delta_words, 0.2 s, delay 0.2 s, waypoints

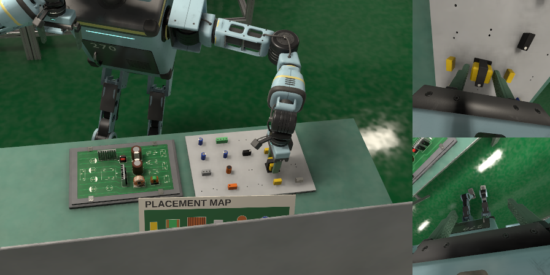R -409 1118 1334, 0 100 0, -98 0 19, 110. L 304 1377 1067, 0 100 0, -16 0 99, 52. Base. Camera 2267, 4 76 65, 100 -6 0

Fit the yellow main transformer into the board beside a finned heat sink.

L up 2 ccw 1 close 52 B500500500
